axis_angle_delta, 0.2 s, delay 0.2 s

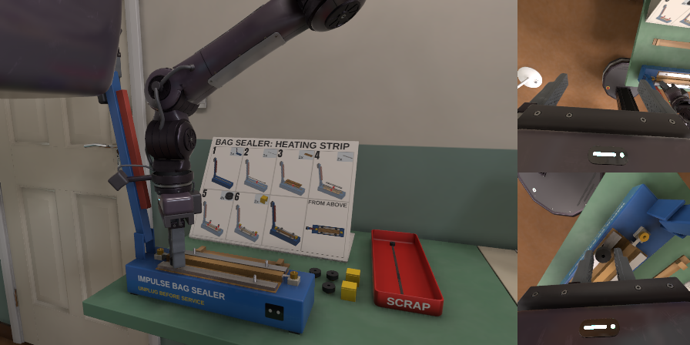R 335 -25 87, 0 0 -100, 75 67 0, 32. L 494 289 402, 0 0 -100, 0 -100 0, 110. Base. Camera -130 -349 341, 92 33 -18, 34 -94 0

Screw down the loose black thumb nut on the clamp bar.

right position: 0.0 0.0 -0.1; rotation: 0.00 0.00 1.00 48.4
left position: 0.0 0.0 0.0
base: 0.0 0.0 0.0
